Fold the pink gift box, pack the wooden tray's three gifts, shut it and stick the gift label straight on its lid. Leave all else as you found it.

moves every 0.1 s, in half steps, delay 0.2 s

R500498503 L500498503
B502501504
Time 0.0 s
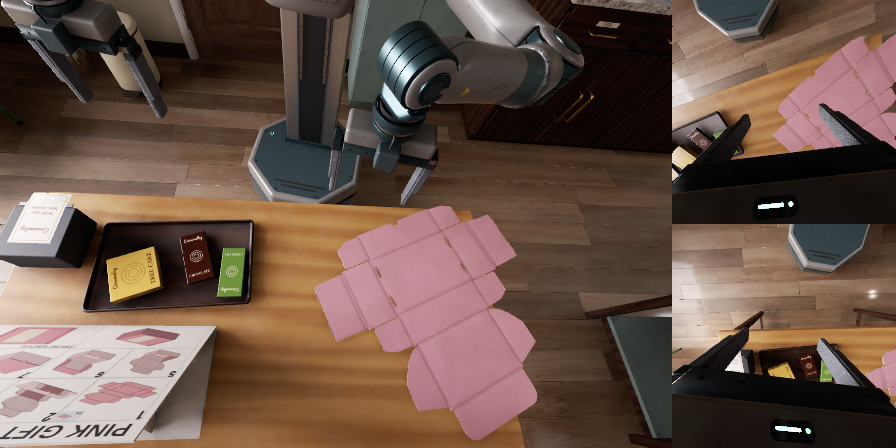C564 R411614358500600500599500485128e354581410 L526624327500600500599500485128e595580371

B509503514
B517506527
B525510540
B532513552
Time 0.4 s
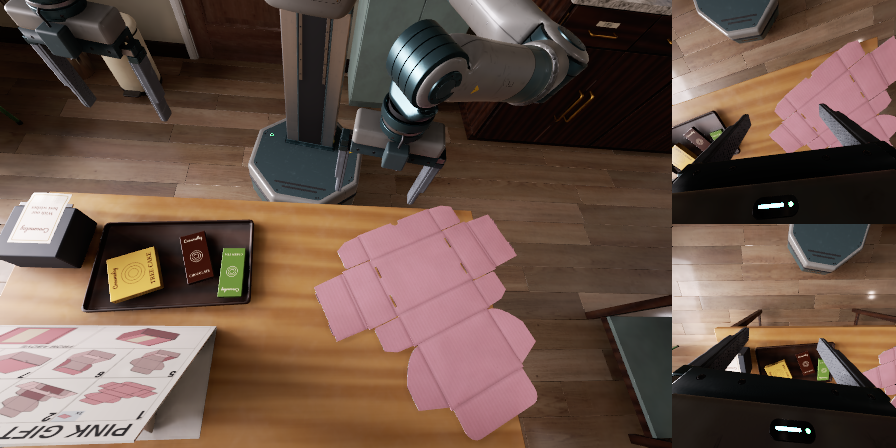C564 R415613354500600500599500488128e355581406 L531623326500600500599500488128e598580371

B537515561
B541517568
B544519572
B544519573
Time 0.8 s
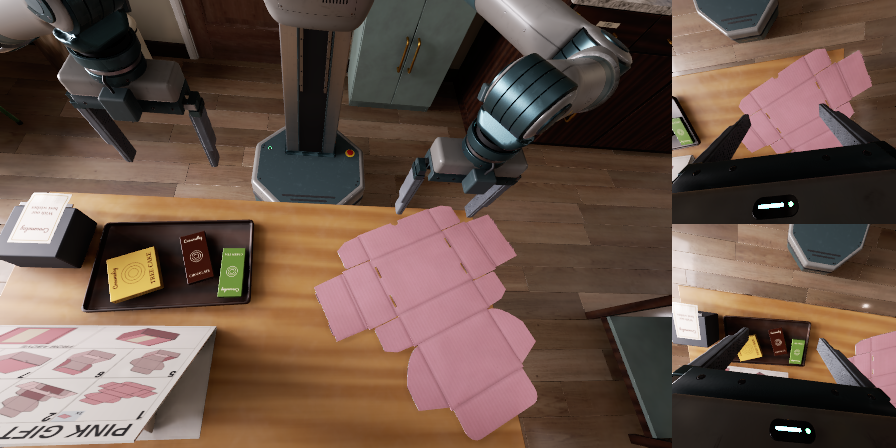C564 R444614327500600500600500504128e374582372 L563624319500600500600500505128e618580375

B543519572
B541518569
B537516562
B532513553
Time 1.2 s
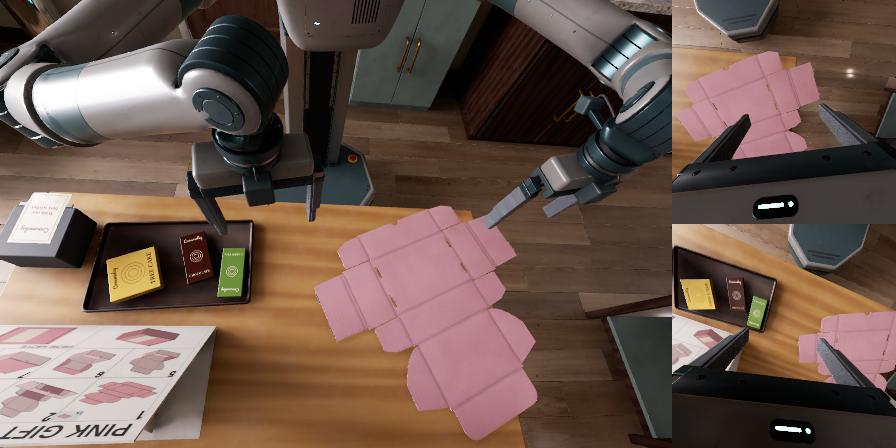C564 R488614301500600500596500526128e410581329 L607624319500600500596500527128e648580386

B526510542
B518507530
B509503516
hold
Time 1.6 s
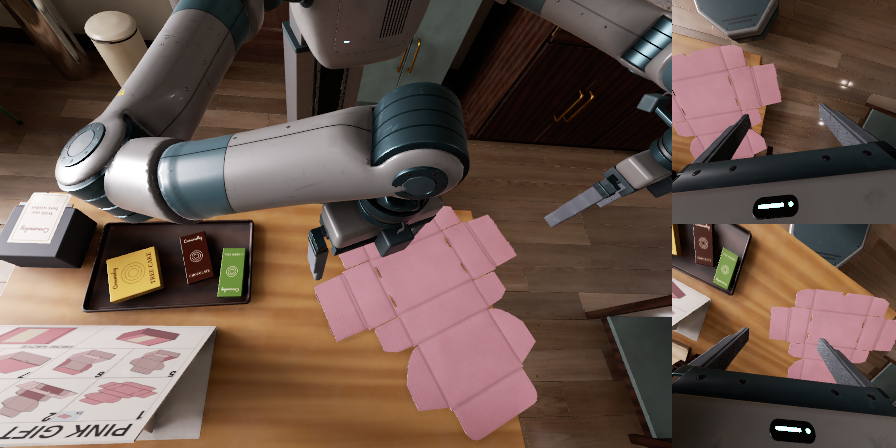C564 R521614289499600500591500541128e442581303 L636624325499600500591501541128e668580399

hold
hold
hold
hold
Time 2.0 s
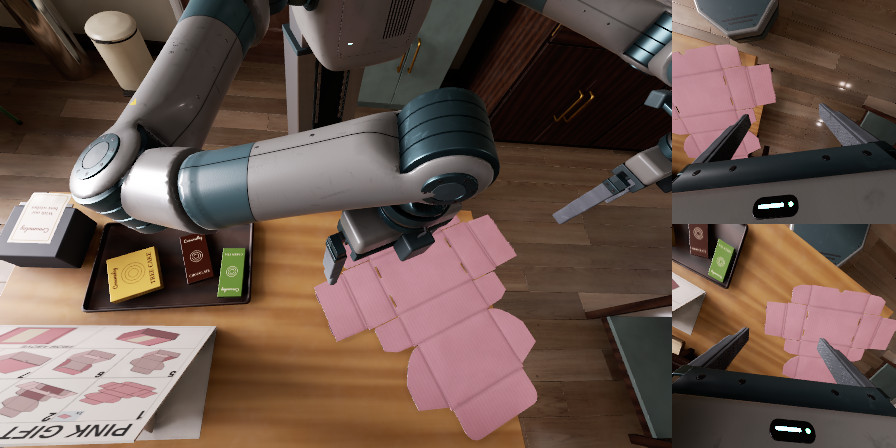C564 R524613289500600500591500542128e448581299 L638623326500600500590500543128e671580401

hold
hold
hold
R511510506506512494460e497500500 L486512517496496507460e511496520
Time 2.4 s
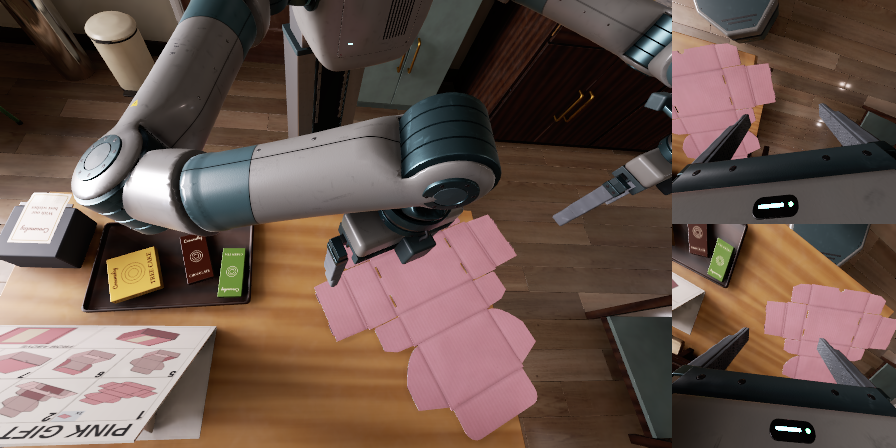C564 R524614288500600500591500542128e448581299 L638624326500600500590500543128e671580401

R524524507510524487460e489498503 L472526531493492513460
R533534510513534484460e482498504 L462538541489490517460
R534536511514538483460e482500504 L458540545487490518460
R534538511516538482460 L455542545489490520460
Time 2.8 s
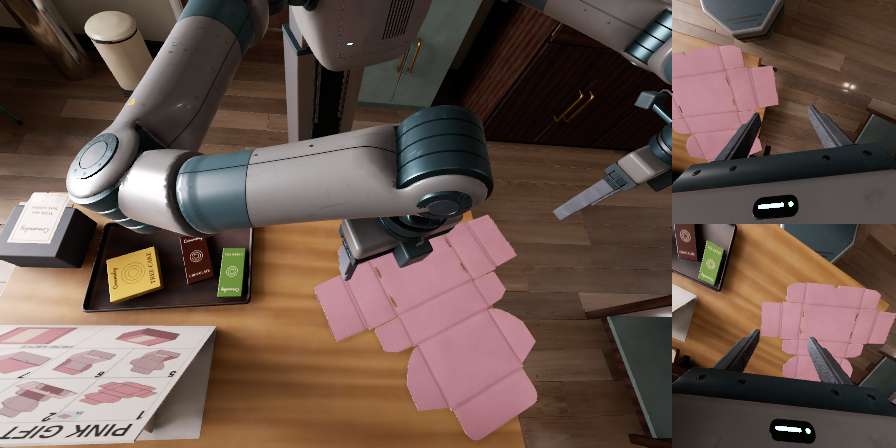C564 R526616289504600504594495534079e447581300 L635627329496600498589505545073e672580404

R533538510516538482460 L455540545489490520460
R533538510516538482460 L453538544489490520473
R531538508516538482500 L453538544489488520500
R531536508514538480500 L453540544489488520500
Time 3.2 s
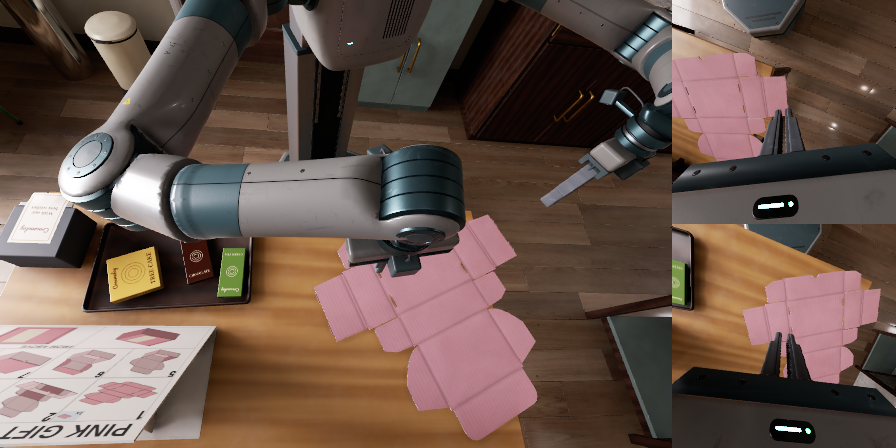C564 R532623290515598510598483512000e444583301 L628634336486598490585518549000e676586414

R528536508516536482500 L453540544489490520500
R525536508517536483500 L453540544489490520500
R525538508521534484500 L455540542489490520500
R525536508524534487500 L453540541489490520500
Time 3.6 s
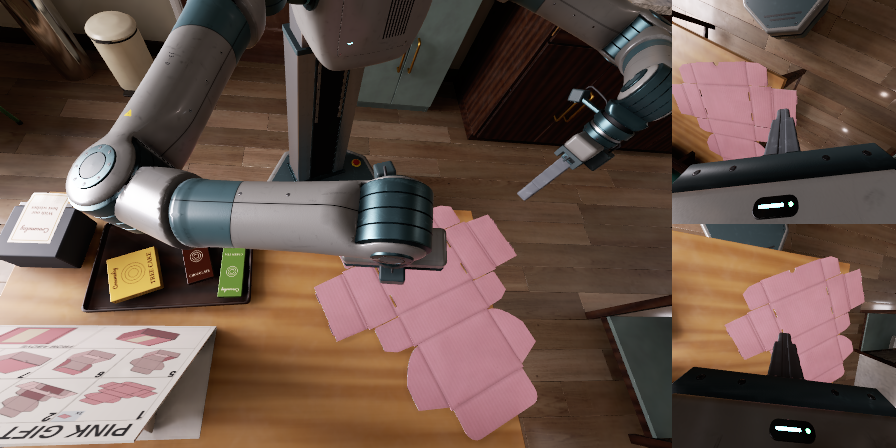C564 R538629291528595514596473488000e441590302 L620641343476595482579530553000e679593425

R523536508527534487500 L453540541489490520500
R523534508527534487500 L453540541486488520500
R523534508525532486500 L455540540486486520500
R523534508525532486500 L453540541483484520500
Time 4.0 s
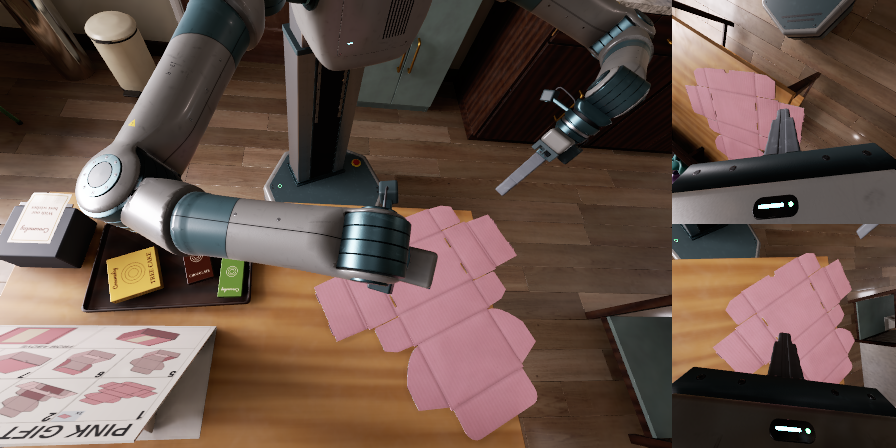C564 R542636293539590521589470465000e438596304 L612648350467591474572542555000e681599437

R520534506527534487500 L453540541482484518500
R518536504527534487500 L453538541482484518500
R517536506527532487500 L453538538482482518500
R517536506528530489500 L453538535480482520500
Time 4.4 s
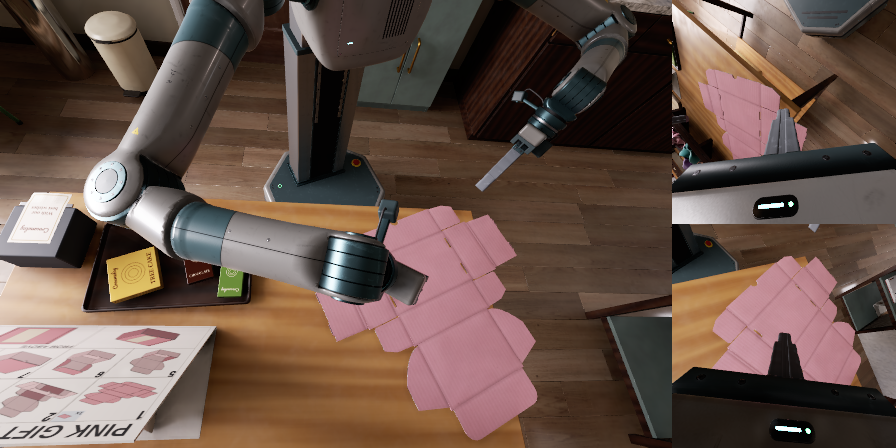C564 R546642294550583526577471444000e436603307 L605656356460583462561555557000e681603450

R516538504530530490500 L453538533480482520500
R516538507533528490500 L453540527480484520500
R514540508533528490500 L453542521482484518500
R513540507534526489500 L451544518480484517500
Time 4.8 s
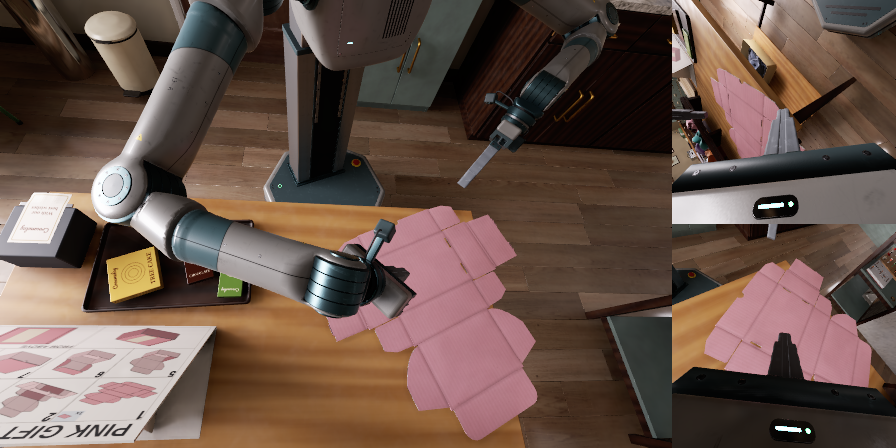C564 R549649294560575529564478427000e433610310 L597662362456574448548568556000e679608462

R513542504534526489500 L449546514480484514500
R511542503535526490500 L449548511480484514500
R511540503533524490500 L455546508482486513500
R507528501523516494500 L469534506487490510500
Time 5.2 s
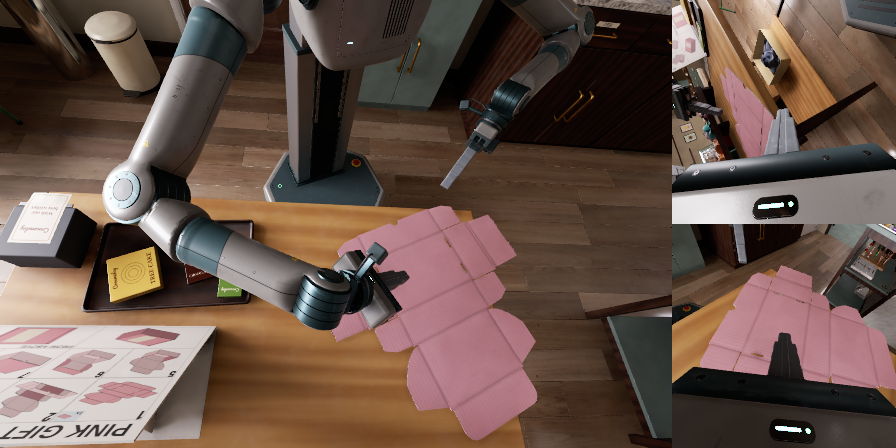C564 R552656295569564534551490414000e431617314 L589670364455563437536578551000e675617471

L484518504493494504500
hold
R500500503500502500500
L499498501
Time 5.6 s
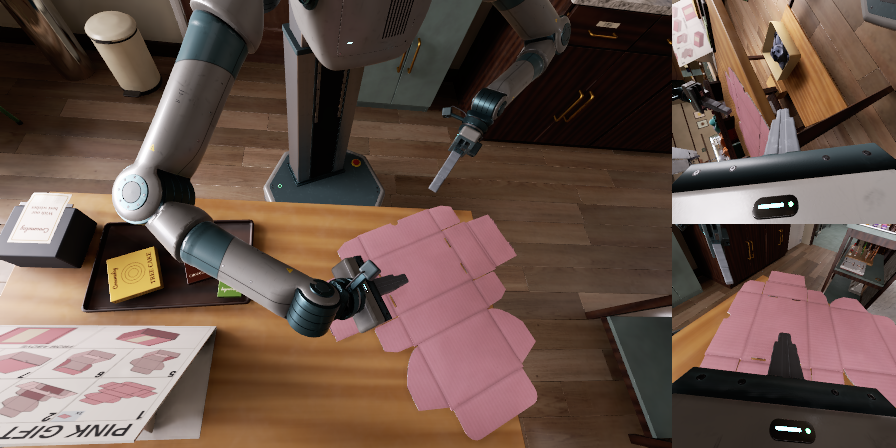C564 R553660295574558535543500410000e431623317 L584676365456556430529583548000e668627477

R499498501
hold
hold
hold
R500496503 L499498501
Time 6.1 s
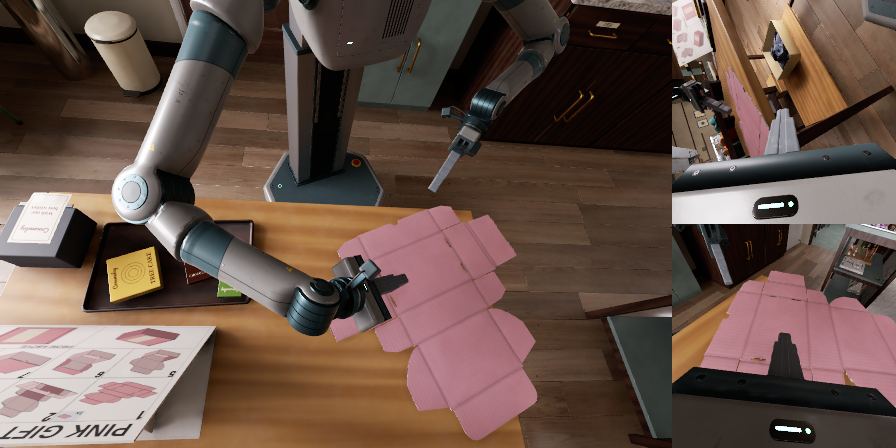C564 R553661295574558534542500409000e431623317 L584676365456556430529583548000e668628478

hold
hold
L499498501
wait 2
R499500501
R499506501
R499510501
R499512501
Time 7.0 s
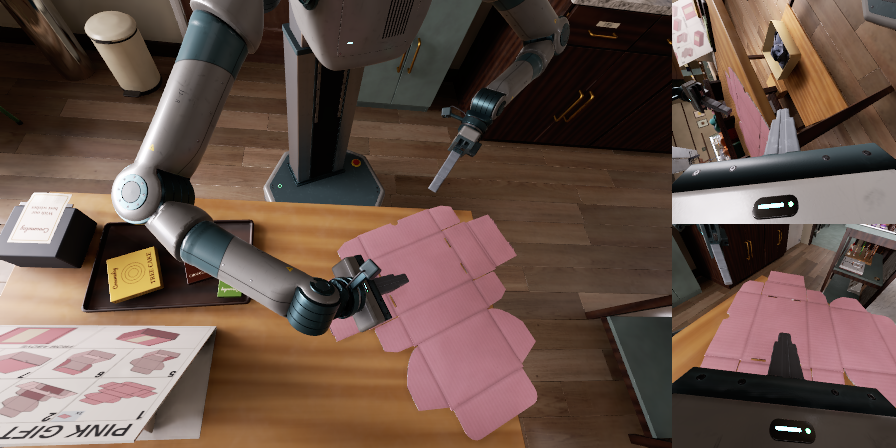C564 R553660295574558534542500409000e431623317 L584676365456556430529583548000e668628478

R499512501
R499514501
R500514503
R500514503
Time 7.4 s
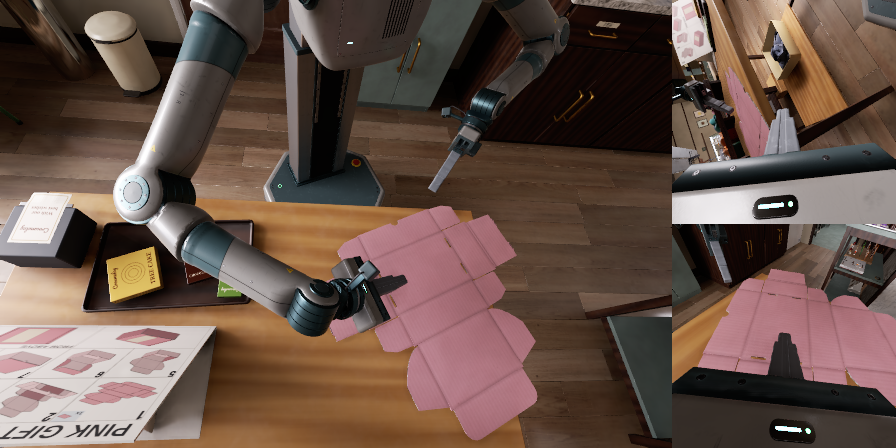C564 R553662295574558534542500409000e431624318 L584676365456556430529583548000e668628478

R499512501
R499512501
R499512501
R499514501
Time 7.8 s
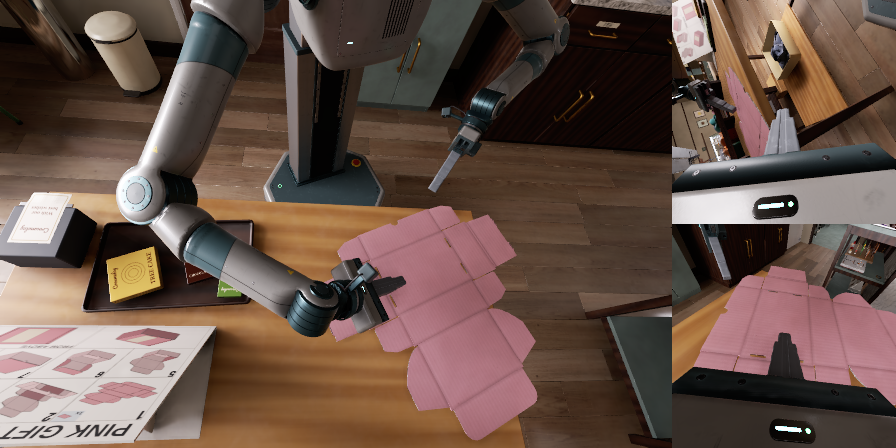C564 R553665295574558534542500409000e431625318 L584676365456556430529583548000e668628478

R499514501
R499514501
R500512503
R500512503
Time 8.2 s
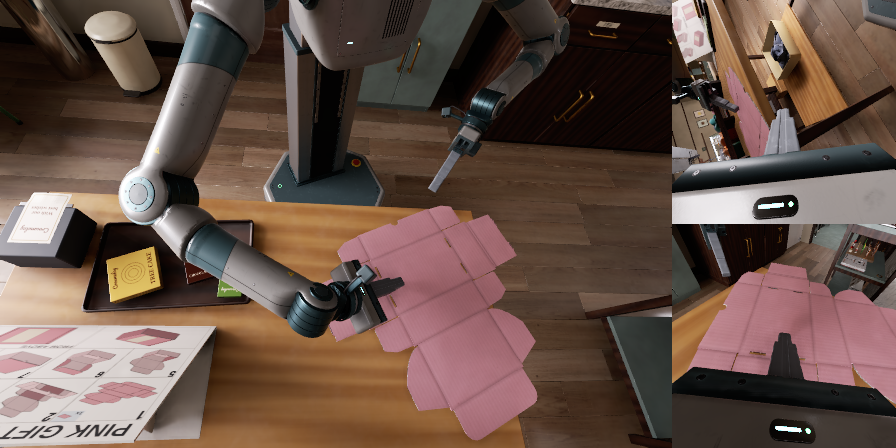C564 R553668295574558535542500409000e432626319 L584676365456556430529583548000e668628478

R499498501
hold
hold
hold
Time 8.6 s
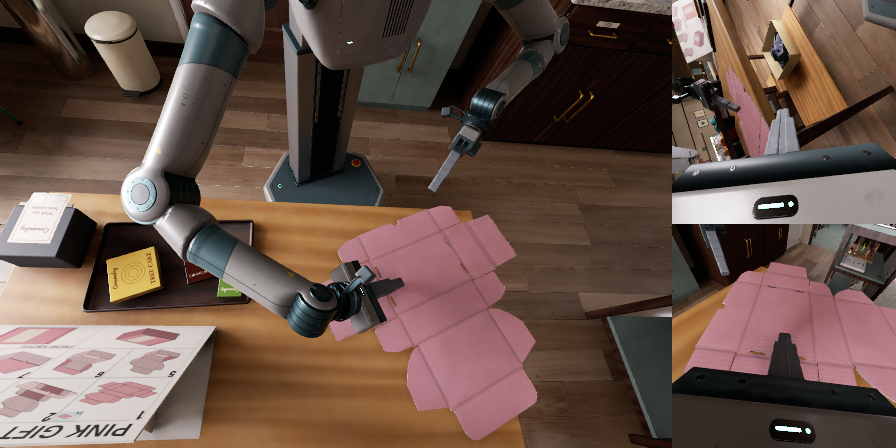C564 R553668295575557534542500409000e432627319 L584676365456556430529583548000e668628478

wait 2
R500500503
R500502503
R500506503
R501508507
R503510511
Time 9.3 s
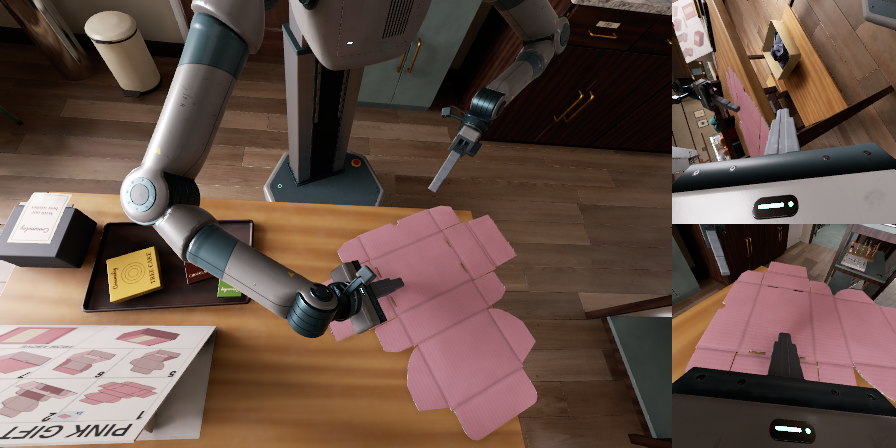C564 R553668295574558534542500409000e432626319 L584676365456556430529583548000e668628478

R504510516
R507510518
R508510523
R511510525
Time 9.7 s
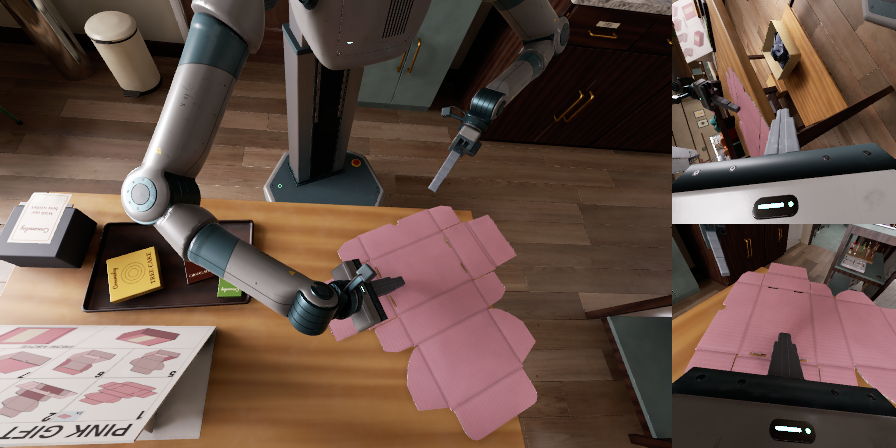C564 R554668297575557534542499409000e432627319 L584676365456556430529583548000e668628478

R511510528
R513510530
R511510528
R511510528
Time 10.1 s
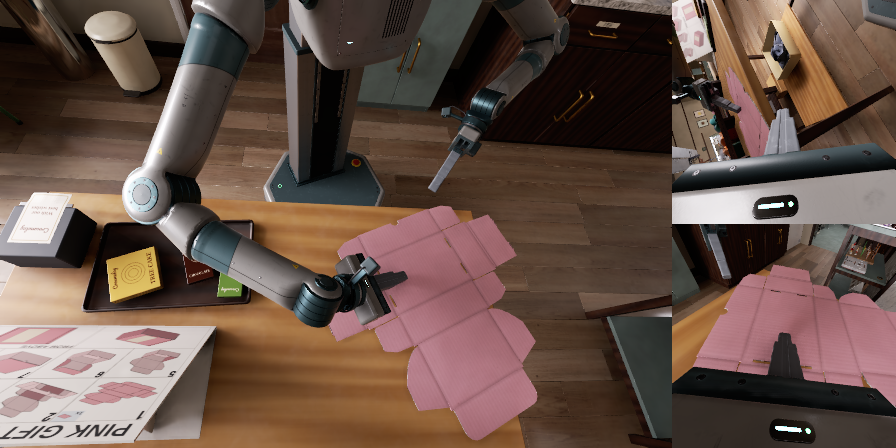C564 R556668300575557534542499409000e432628320 L584676365456556430529583548000e668628478

R508510525
R508510523
R506510520
R504510516
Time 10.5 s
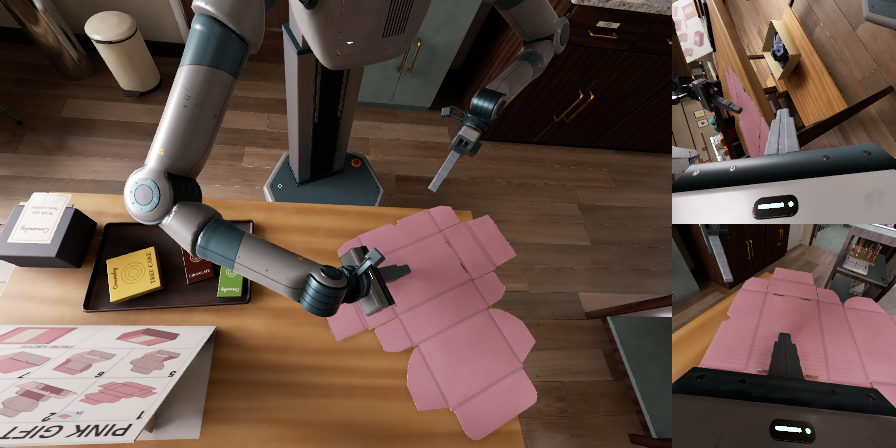C564 R558668304575557534542499409000e432628320 L584676365456556430529583548000e668628478

hold
hold
hold
hold
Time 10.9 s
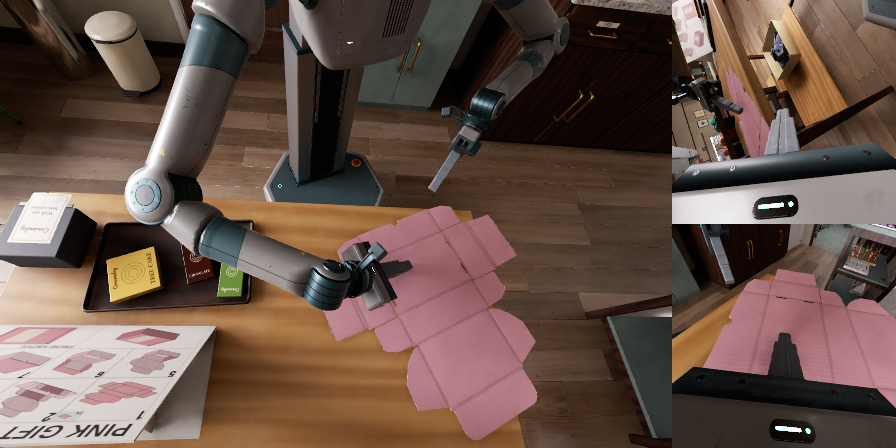C564 R559668306575557534542499409000e432629320 L584676365456556430529583548000e668628478

hold
L520496508493504504532
L542494517486506511500
L559492520480508514500
L564490516479508516500
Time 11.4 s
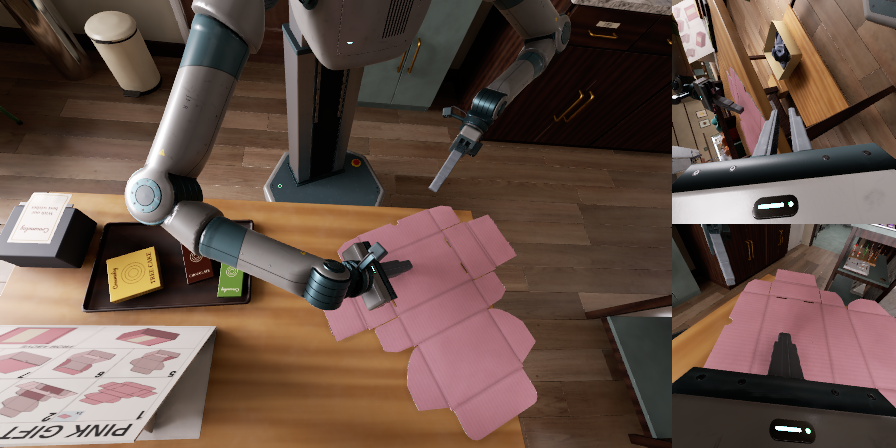C564 R559668306575557534542499409000e432629320 L586675366454554429528584546032e668627478

L562490508477508514500
L559490503477508514500
L558490499479508516500
L557490497479510516500
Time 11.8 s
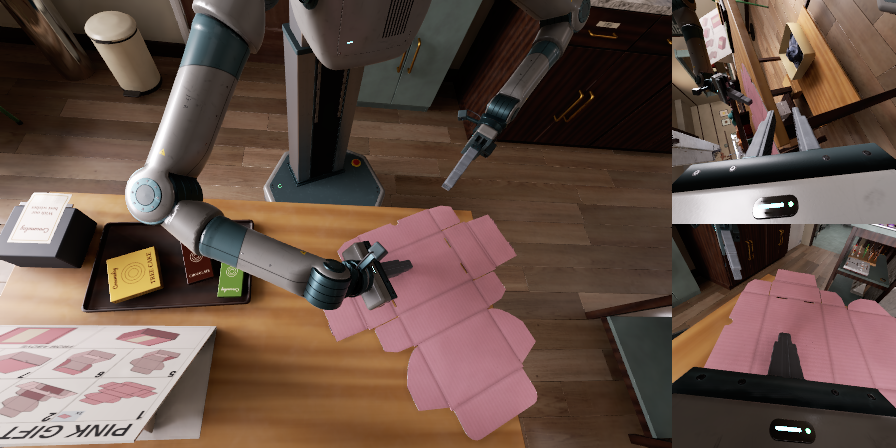C564 R559668306575557534542499409000e432629320 L596674368447540426523591534032e673614484

L552490493479510516500
L551492489479510516500
L549492479479510518500
L549492467479512518500
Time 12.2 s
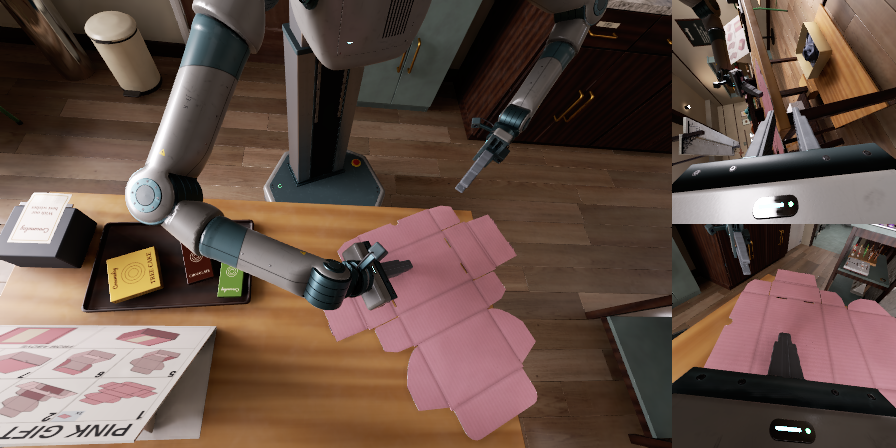C564 R559668306575557534542500409000e432629320 L606673367440526424515597520032e677606480

L545492458480512517500
L537492452480512517500
L524494448484510516500
L513496448487508513500
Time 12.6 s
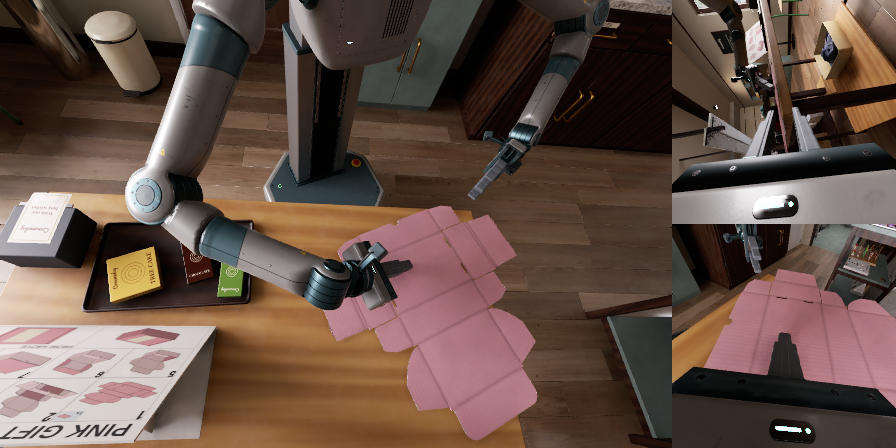C564 R559668306575557534542500409000e432629320 L614672361433510427506600508032e678608474

R497508503 L504496445
R497504503 L499498445
R497502503 L496496442
R497498503 L494496438
